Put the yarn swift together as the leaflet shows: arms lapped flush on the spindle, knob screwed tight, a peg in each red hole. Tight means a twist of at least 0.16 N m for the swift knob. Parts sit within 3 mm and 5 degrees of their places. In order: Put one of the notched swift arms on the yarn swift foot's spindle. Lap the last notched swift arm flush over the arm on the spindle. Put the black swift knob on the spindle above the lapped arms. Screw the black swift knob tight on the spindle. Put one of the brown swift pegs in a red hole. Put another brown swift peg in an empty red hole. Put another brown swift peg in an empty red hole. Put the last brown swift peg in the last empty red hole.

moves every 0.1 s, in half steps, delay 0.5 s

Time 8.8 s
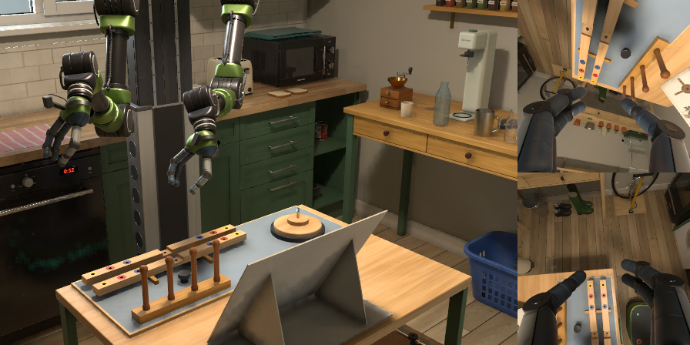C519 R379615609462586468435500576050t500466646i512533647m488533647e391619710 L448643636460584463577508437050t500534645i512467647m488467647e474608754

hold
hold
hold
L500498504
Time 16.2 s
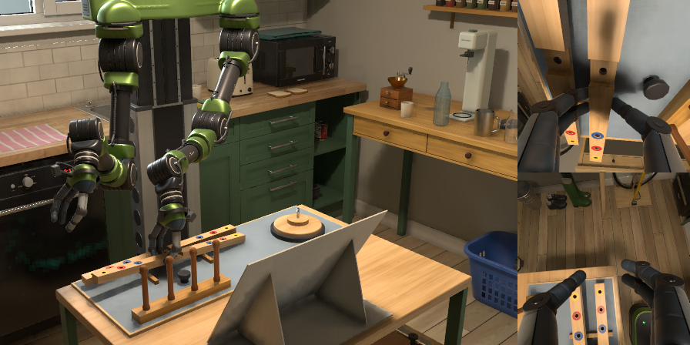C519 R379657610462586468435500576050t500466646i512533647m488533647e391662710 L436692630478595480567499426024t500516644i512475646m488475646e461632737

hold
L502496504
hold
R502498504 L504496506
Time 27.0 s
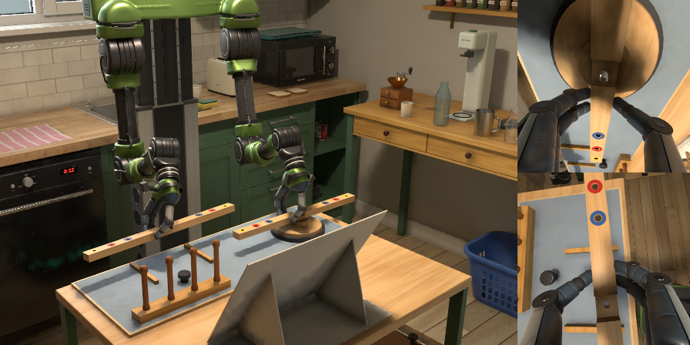C519 R428680644472589464432508573023t500480644i512520646m488520647e393670744 L523688689482598488564502424028t500520645i512475646m488475646e493666784

R518464514489480458500 L466468503470456587500
R518466514489480458500t500527487m500474488 L462472503472454595500
R518468512491480458500 L462472501476454598500
R518468512491480458500 L460476501482454600500
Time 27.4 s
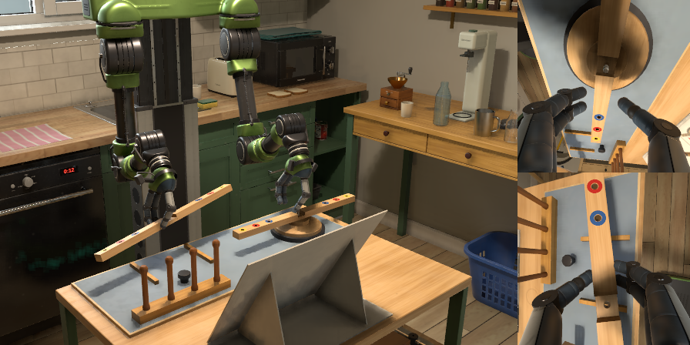C519 R432674646497590457428528564023t500480644i512520646m488520647e390670751 L524677690476596484568504426048t500532645i512466646m488467646e495665782

R516470510491480458500 L460476499488456602500
R516470512489480456500 L458476499492458604500
R516468510489480456500 L458476499498462604500
R518468512489480456500 L456476499502464606500
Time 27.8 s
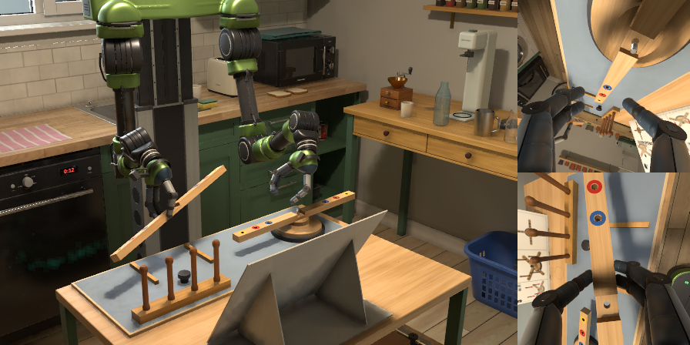C519 R436669648523585453430548553023t500480644i512520646m488520647e389670757 L519671690444573460576526441053t500536645i512465647m488466646e496666787

R518468510489480458500 L456476499508466606500
R518470510489480458500 L456476499512468606500
R518470510489480458500 L456476497516472606500
R518472510489480456500 L454476497520474608500
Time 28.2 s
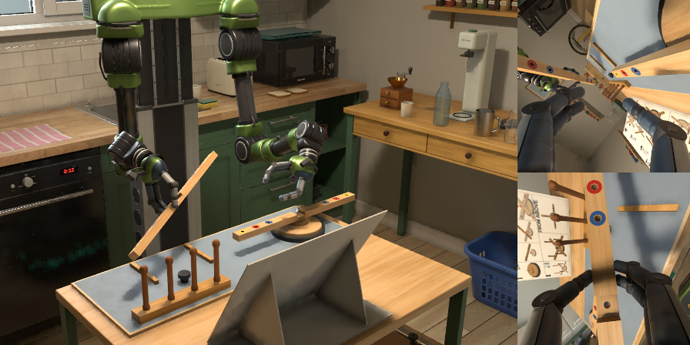C519 R439664649547574453438566543023t500480644i512520646m488520647e389669761 L512666689427530439563564456053t500536645i512465647m488466646e493669796

R518470510489480456500 L454474499524478608500
R518470510491480458500 L454472499528482608500
R516470510491480458500 L456472499532486605500
R518472512491480458500 L456470499534490605500
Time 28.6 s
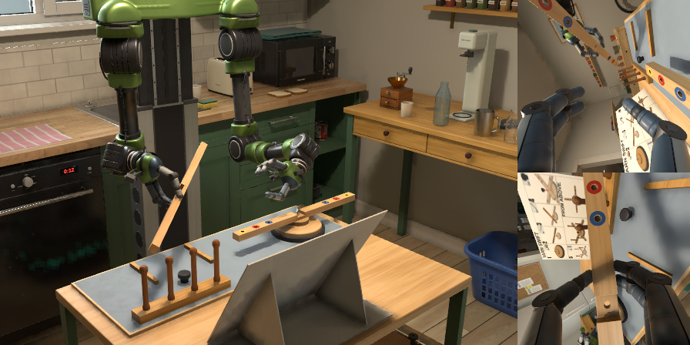C519 R443658651569557455452582532023t500480644i512520646m488520647e391669763 L505661688436489424523592468053t500536645i512465647m488466646e487670804

R518472512489480458500 L456472499538492603500
R518470510489480458500 L456468497540496603500
R516470510489480458500 L456470497542500603500
R516472510489480458500 L458468497544504603500
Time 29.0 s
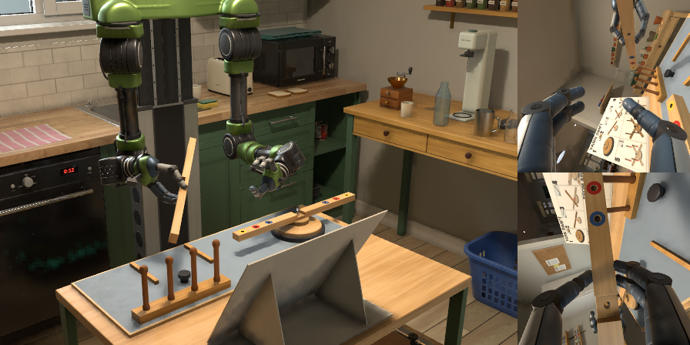C519 R447653652585536461470593522023t500480644i512520646m488520647e391669762 L498656687461467414468593479053t500536645i512465647m488466646e481670813

R516472510489480460500 L458468499546508603500
R516472510491482462500t500527489i500474489 L460468499548512601500
R512476510493484468500 L460468497548516599500
R508482508496488476500 L462468497550520597500
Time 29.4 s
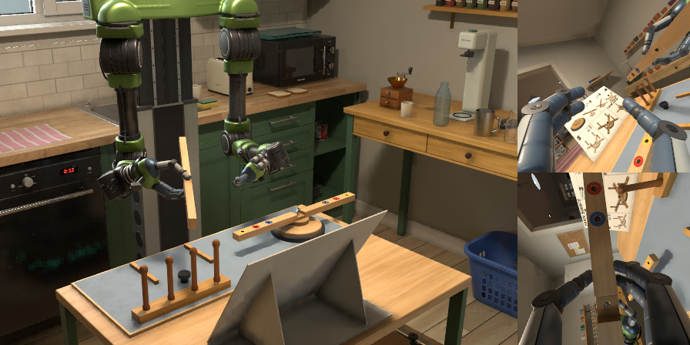C519 R450648654595513470491599514023t500480644i512520646m488520647e391669759 L491651686486471405421561493053t500536645i512465647m488466646e479670819

L464468497550524595500
R502494502 L464468497550526595500
L466468497552530593500
L466470495552532591500
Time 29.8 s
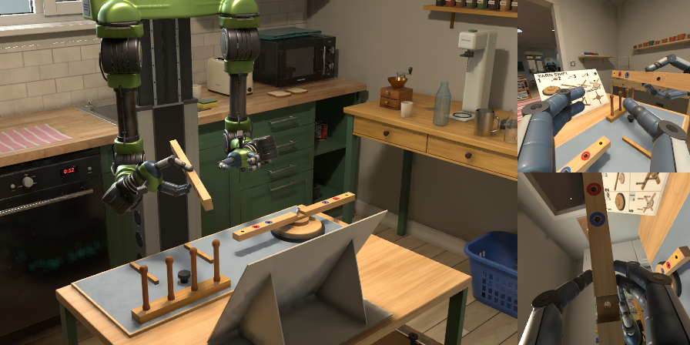C519 R453643655598489481513599508023t500480644i512520646m488520647e391670753 L485647685495492400400507504053t500536645i512465647m488466646e479669820

L466472495552536589500
L464476493548536585500
L460482491539530571500
L454492487529522553500
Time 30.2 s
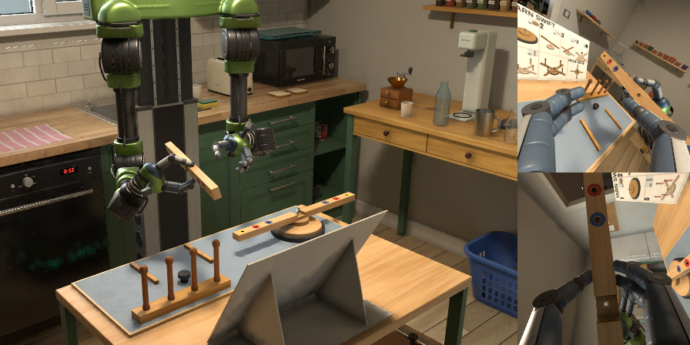C519 R454641656597478487523597507023t500479644i512520646m488520646e391670750 L478642684481514403413451510053t500536645i512465647m488466646e481670816

L450500487517514530500
L454506487508506514500
L464508491
L476506494
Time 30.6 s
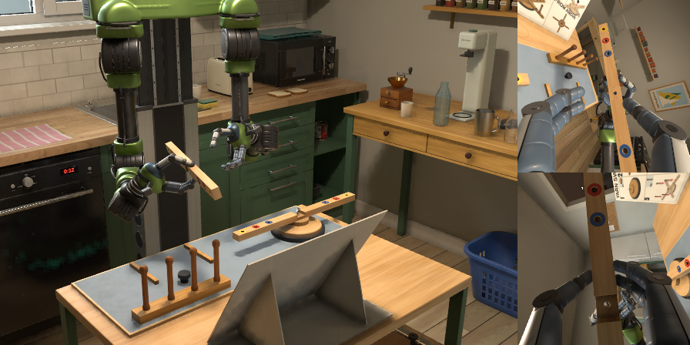C519 R454641656597478487523597507023t500479644i512520646m488520646e391670750 L472638683453524415451413502053t500536645i512465647m488466646e484670807

hold
hold
hold
hold
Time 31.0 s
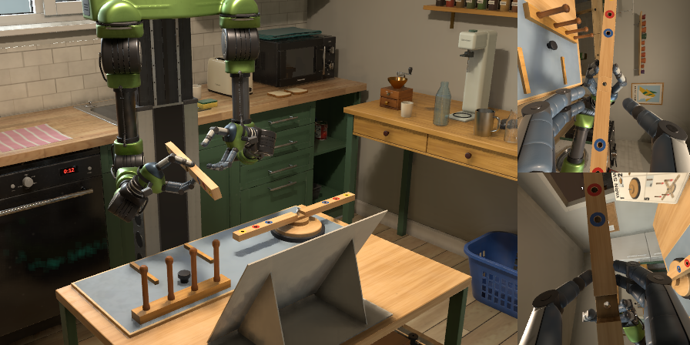C519 R454641656597478487523597507023t500479644i512520646m488520646e391670750 L464637681439522424472404494053t500536645i512465647m488466646e484670804

hold
hold
hold
L490502498498498500500t500499500i500501500
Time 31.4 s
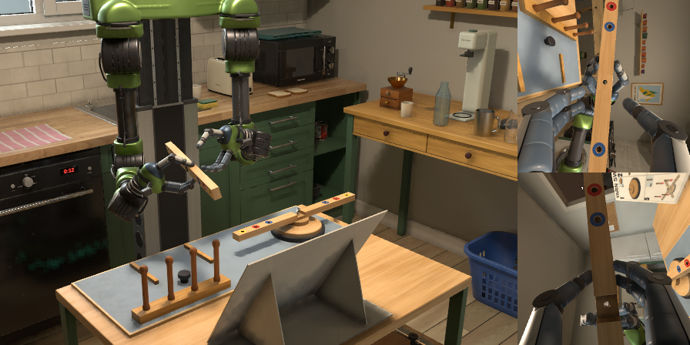C519 R454641656597478487523597507023t500479644i512520646m488520646e391670750 L461638680439522424473404494053t500536645i512465647m488466646e484670804

L478506494t500491499i500507499m500506500
L462512489496496502500t500497500i500503500m500503500
L454514485t500492499i500506499m500506500
L452514485498496502500t500483495i500514497m500514497
L458510487t500497500i500503500m500502500
L470506491t500506502i500496501m500497501
L480504494t500512503i500493502
hold
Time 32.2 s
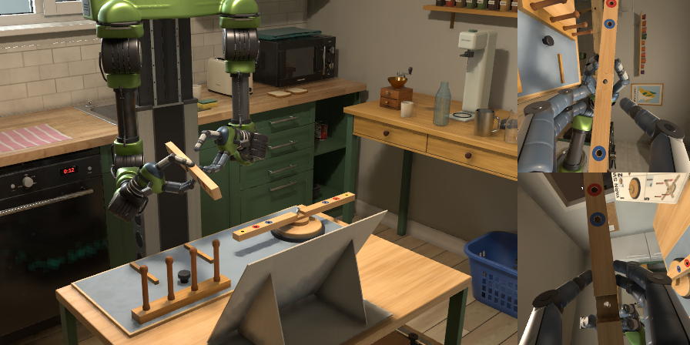C519 R454641656597478487523597507023t500479644i512520646m488520646e391670750 L458639678440521423473404494045t500531645i512469646m488469646e484670804

Lt500502500
hold
hold
hold
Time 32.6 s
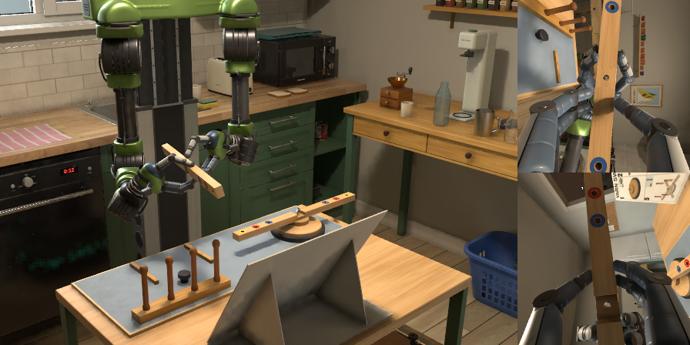C519 R454641656597478487523597507023t500479644i512520647m488520646e391670750 L451641676441520422474404495034t500525644i512474646m488474646e483670803

hold
hold
L500498504
hold
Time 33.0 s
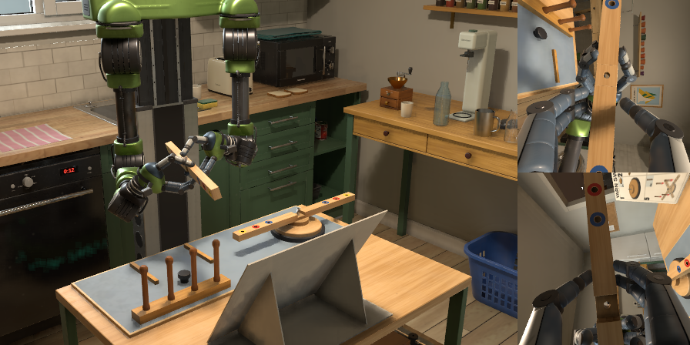C519 R454641656597478487523597507023t500479645i512520646m488520646e391670750 L450642675441520422474404495044t500532645i512471647m488470647e483670803

hold
Lt500495500i500505500m500505500
hold
Lt500495500i500505500m500505500
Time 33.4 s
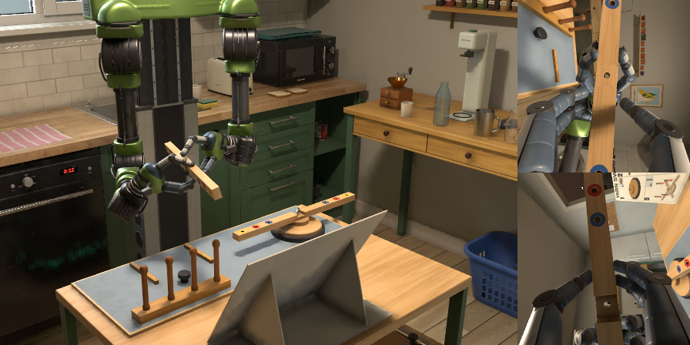C519 R454641656597478487523597507023t500479645i512520646m488520646e391670750 L450642675441520422474404495044t500531645i512471647m488470647e483670803

Lt500495500i500506500m500505500
Lt500495500i500505500m500505500
Lt500495500i500506500m500505500
Lt500498500i500502500m500505500
Lt500495499i500505499m500504499
